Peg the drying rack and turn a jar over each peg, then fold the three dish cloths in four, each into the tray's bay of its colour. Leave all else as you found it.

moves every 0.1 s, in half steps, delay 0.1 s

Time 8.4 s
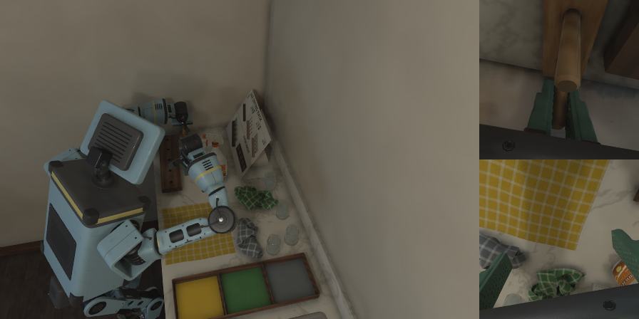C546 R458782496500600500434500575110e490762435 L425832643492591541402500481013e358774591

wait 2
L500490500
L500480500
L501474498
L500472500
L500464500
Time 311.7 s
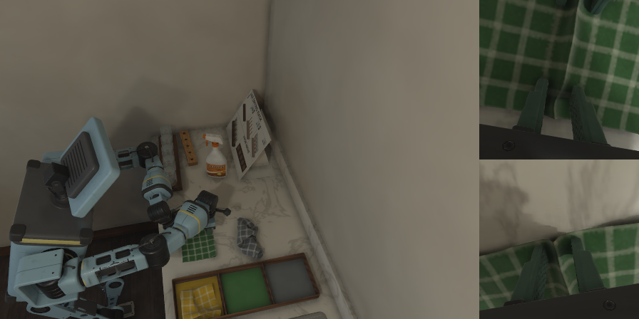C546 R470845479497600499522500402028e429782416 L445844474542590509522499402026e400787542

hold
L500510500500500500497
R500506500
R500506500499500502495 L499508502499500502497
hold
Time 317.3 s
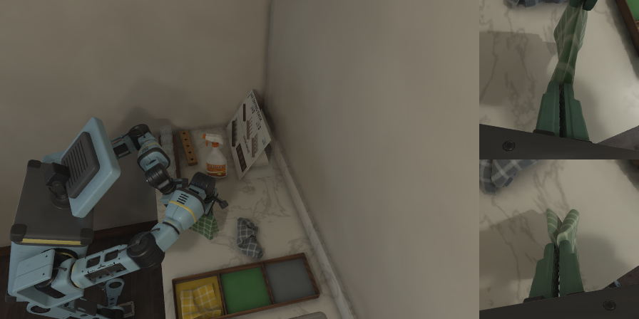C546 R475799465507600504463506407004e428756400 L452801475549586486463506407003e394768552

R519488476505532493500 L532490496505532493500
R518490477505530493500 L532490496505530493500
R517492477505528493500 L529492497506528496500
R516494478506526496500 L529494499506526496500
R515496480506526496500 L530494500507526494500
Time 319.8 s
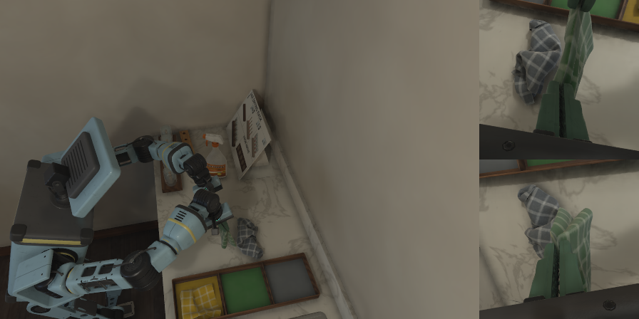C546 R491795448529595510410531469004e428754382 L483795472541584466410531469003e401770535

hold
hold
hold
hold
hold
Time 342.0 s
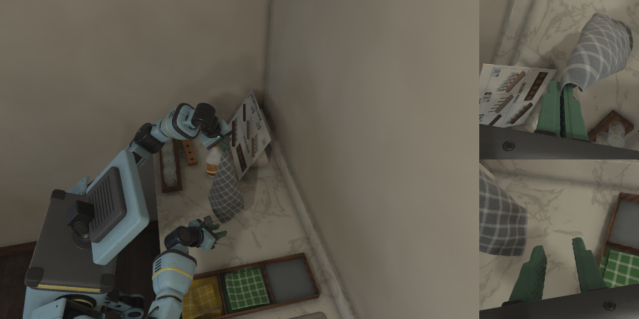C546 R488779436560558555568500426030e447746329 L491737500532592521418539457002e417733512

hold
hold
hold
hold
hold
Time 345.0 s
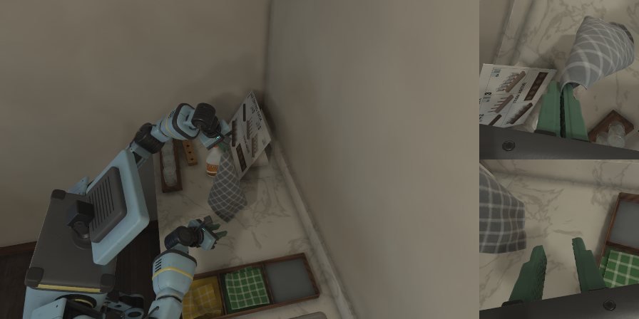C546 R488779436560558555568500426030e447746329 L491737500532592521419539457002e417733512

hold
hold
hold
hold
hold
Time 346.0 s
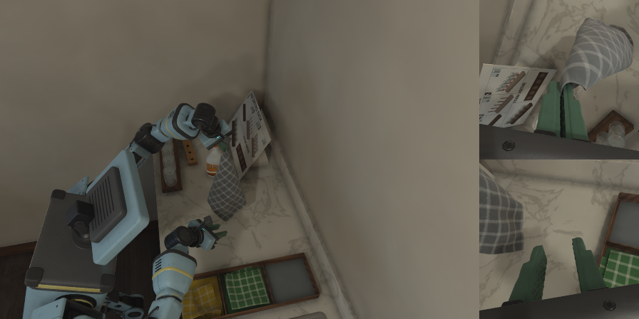C546 R488779436560558555568500426030e447746329 L491737500532592521419539457002e417733512

hold
hold
hold
hold
hold
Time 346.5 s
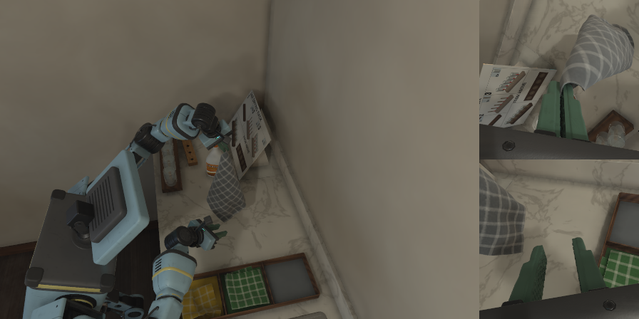C546 R488779436560558555568500426030e447746329 L491737500532592521419539457002e417733512

hold
hold
hold
hold
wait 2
R497494512502500496500 L499500497496486500500
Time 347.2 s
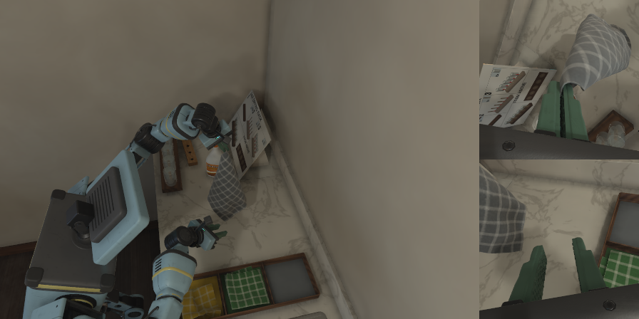C546 R488779436560558555568500426030e447746329 L491737500532592521419539457002e417733512

R496490524504502495500 L500502496491474501500
R494488530505502493500 L500504496489468500500
R495488528505502493500 L500506496488466497500
R493486527504502495500 L501504494488466497500
R493486527504502495500e500490526 L501502494487468499500
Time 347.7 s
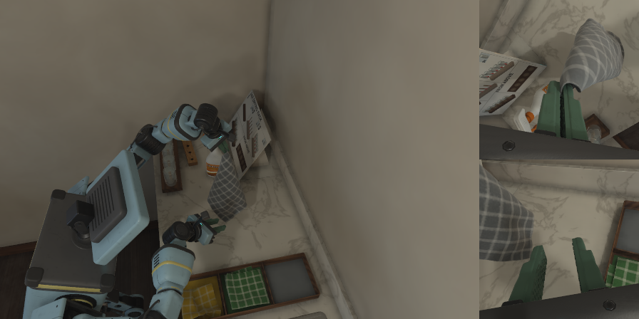C546 R487776442563553556567499425030e448745334 L491738499528594521431535437002e418733510

R495486528505502493500e500490526 L499504493487468499500
R495488528505502493500e501494524 L498504495488468497500
R495488528505502493500e500496526 L500504496488466497500e497490492
R493488527505502493500 L501504494487466499500
R493486525505502493500 L501500494488468497500
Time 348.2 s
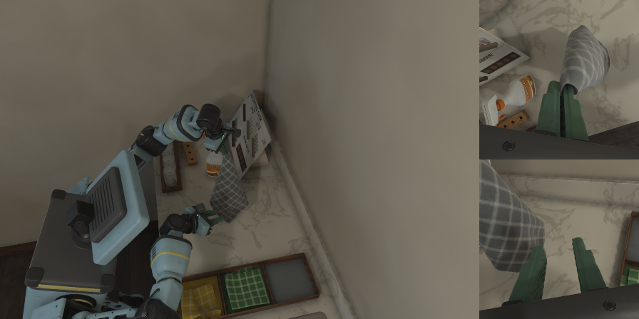C546 R485773449567547557565499424030e448743341 L491739497524595518455527415002e419733507

R495490526504502495500 L502504494488468497500
R495488528506502496500 L502504494489468500500
R492488529507502494500 L501506494489468500500
R495488526505502493500 L501506494488466497500
R495488526505502493500 L501506494488466497500e498496499
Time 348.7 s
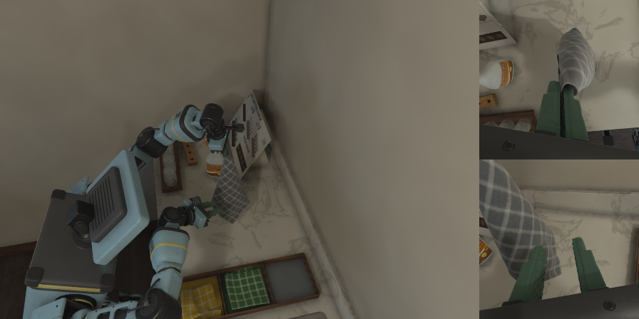C546 R483769457571541558564500423030e449743348 L491740495520597515483518403002e420732504

R495488528505502493500 L501506494487468499500
R495488528504502495500e494492530 L501506494487468499500
R495488528504502495500 L501508494488468497500
R493488527505502493500 L501510494488468497500
R491488527505502493500 L501512494487466499500
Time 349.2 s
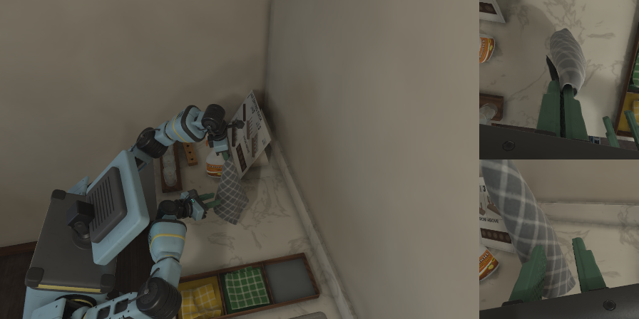C546 R482766465574534558562499421030e448742357 L491742493519598509517506402002e420733505

R493488527505502493500 L501516492487466499500
R495488528505502493500 L502518490490468498500
R495490528504502495500 L502520490490468498500
R493490527504502495500 L501522492487468499500
R492490525504502495500 L501522492487470499500
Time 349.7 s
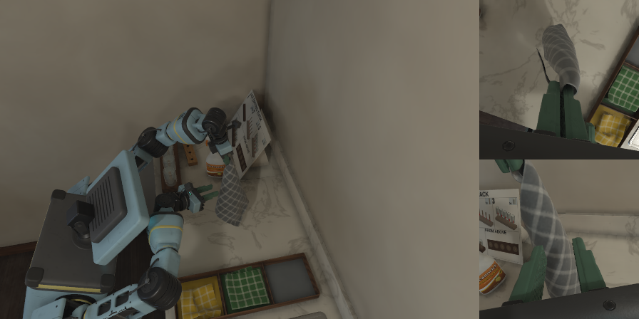C546 R480763472577528558560499420030e447742363 L492747491518598505544496410002e420735508

R496494515e493494517 L500514496492480499500
R500498504501500498500
hold
L501500498
R500500500
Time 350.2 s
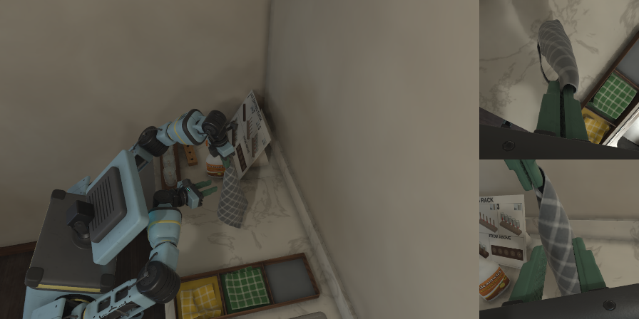C546 R479762475578525558560499420030e446741367 L492750490518598501557491418002e420737511

hold
hold
hold
hold
hold
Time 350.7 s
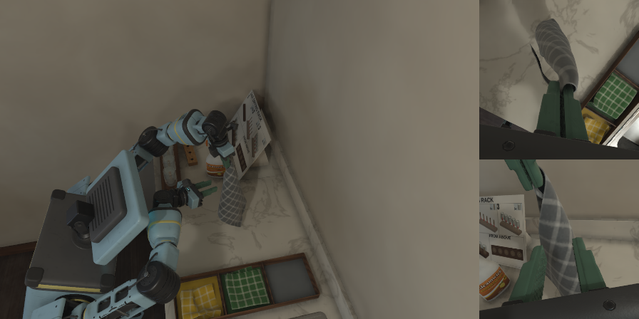C546 R479762475578525558560500420030e446741367 L492750490518598502557491418002e420737511

hold
hold
hold
hold
hold
hold
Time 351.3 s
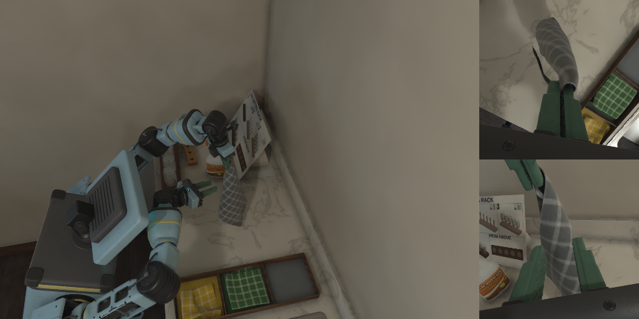C546 R479762475578525558560499420030e446741367 L492750490518598502557491418002e420737511

hold
hold
hold
hold
hold
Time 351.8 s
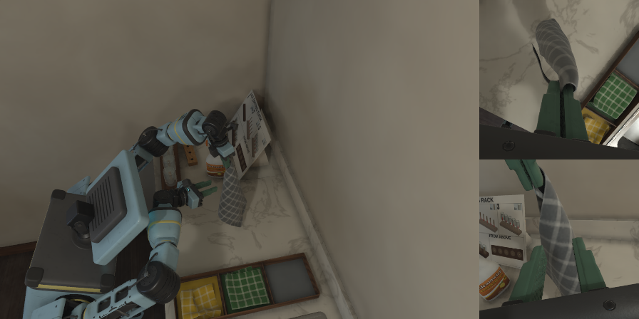C546 R479762475578525558560499420030e446741367 L492750490518598502557491418002e420737510

hold
hold
hold
L499498502506512501500
L500498504512526503500
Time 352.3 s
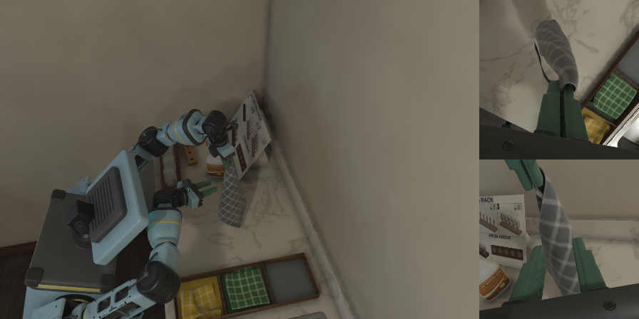C546 R479762475578525558560499420030e446741367 L492750490518598503554492416002e420736510

L500498504514532504500
L500498504514532504500
L499496506513532501500
L499496506513532501500
L500496504514532504500
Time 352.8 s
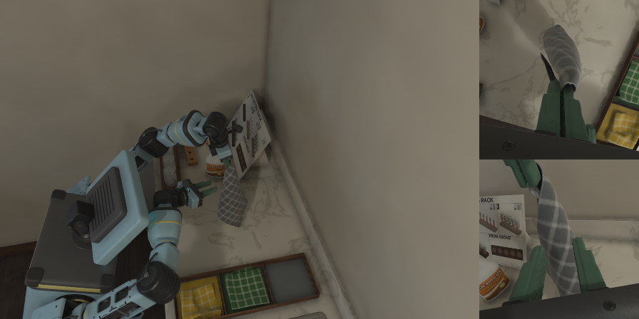C546 R479762475578525558560500420030e446741367 L492749491518598509529503404002e421736509

L501498503514532504500
L501498503514532502500
L500498504514532502500
L498496504514532504500
L500498504513532505500
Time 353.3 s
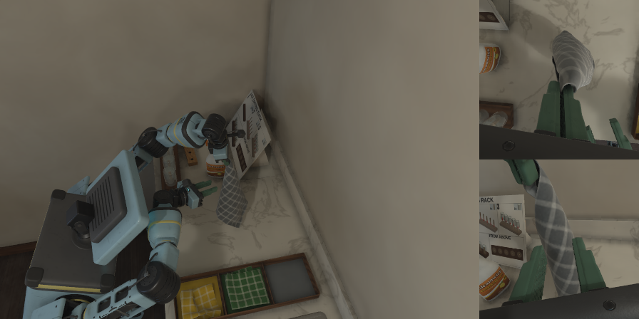C546 R479762475578525558560499420030e446741367 L492748493519597516499517401002e421735508

L501498503513530505500
L501500503513530505500
L498498504513532505500
L500498504512532507500
L500498504512530507500
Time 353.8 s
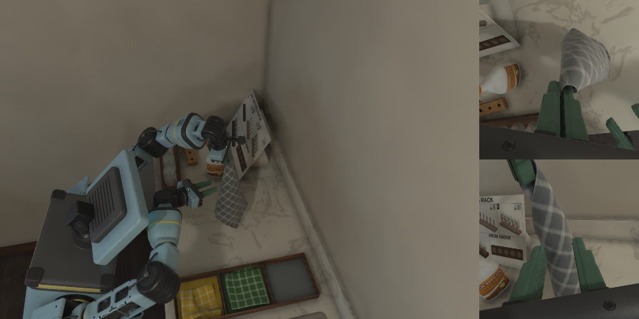C546 R479762475578525558560500420030e446741367 L492748494519596523469528409002e421735507

L499500502513530510500
L498500504513530510500
L500500504513530510500
L500498504514530513500
L501498503514530513500e498492488
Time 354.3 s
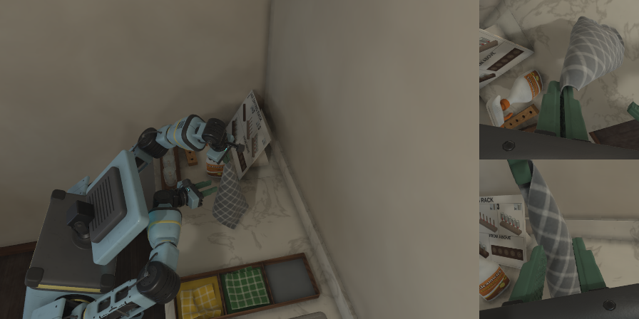C546 R479762475578525558560499420030e446741367 L492748495518594529442534426002e421734506

L501500503514528513500
L501500503514528513500
L500502504513528514500e498492488
L500502504513528514500
L499500502513528514500
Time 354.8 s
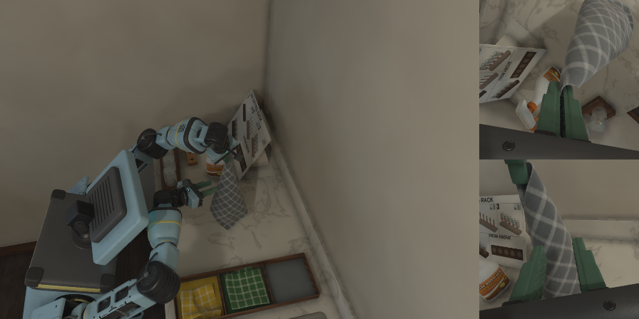C546 R479762475578525558560500420030e446741367 L492748496514592537421533449002e421732503

L499500502514526517500e501494483
L501500503514526517500
L501500503514526517500e500492485
L500500504514526517500
L500500504514526517500
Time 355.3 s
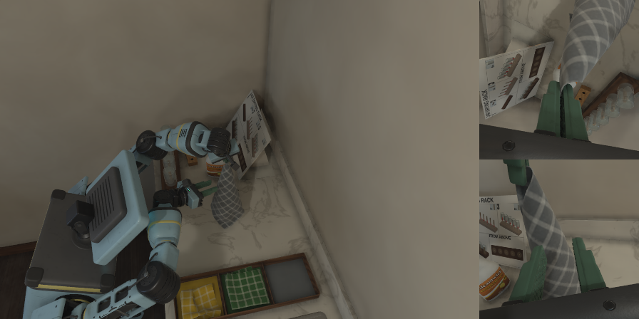C546 R479761475578525558560499420030e446741367 L492748496511588546406524475002e421731499

L501502503514526517500
L501502503514526517500
L501500503514526517500
L501500503514526517500
L501500503514526517500
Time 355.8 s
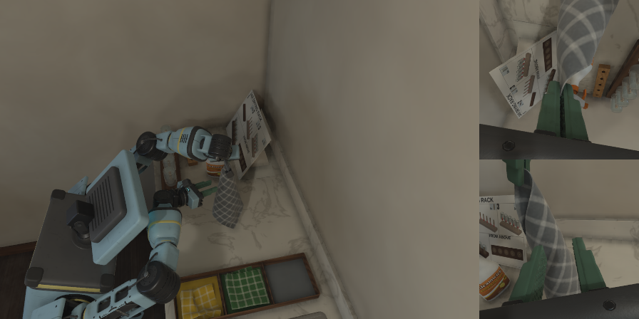C546 R479762475578525558560500420030e446741367 L492748497509583555401510501002e422730497

L503500503515524515500e496494494
L504500502509516510500
hold
hold
hold
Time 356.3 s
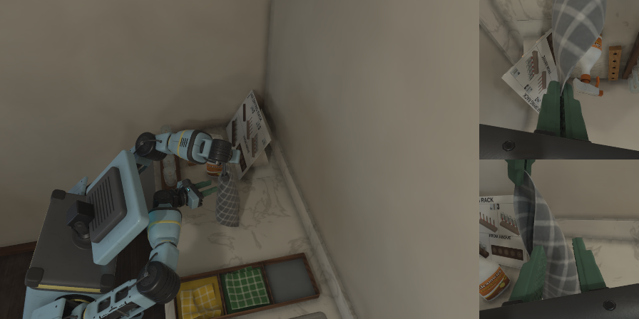C546 R479762475578525558560500420030e446741367 L493748498510579560401500516002e422730496

hold
hold
hold
hold
hold
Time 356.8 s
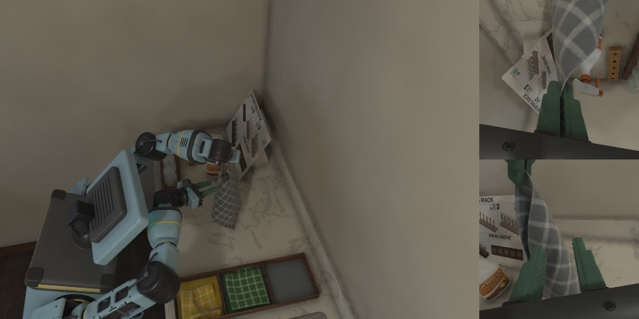C546 R479762475578525558560500420030e446741367 L493748498510579560401500516002e422730496

hold
hold
hold
hold
hold
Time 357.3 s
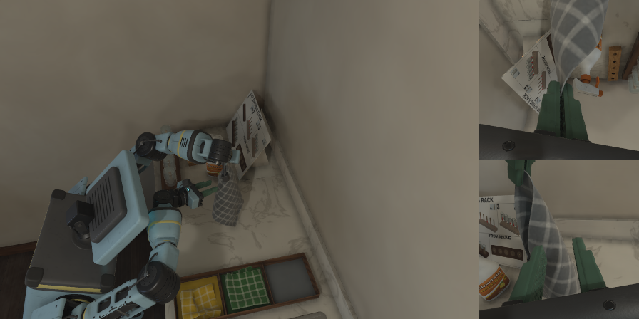C546 R479762475578525558560500420030e446741367 L493748498510579560401500516002e422730496

hold
hold
hold
hold
hold
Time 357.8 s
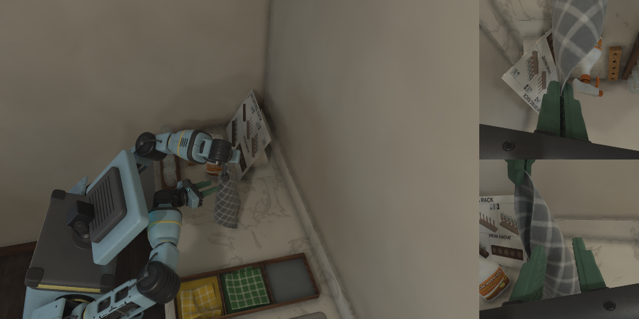C546 R479762475578525558560500420030e446741367 L493748498510579560401500516002e422730496

hold
hold
hold
hold
hold
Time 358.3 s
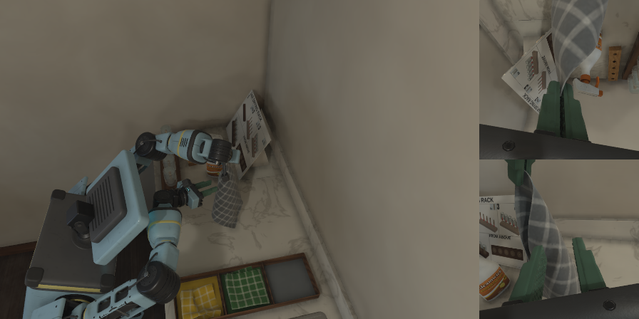C546 R479762475578525558560499420030e446741367 L493748498510579560401500516002e422730496

hold
hold
hold
hold
hold
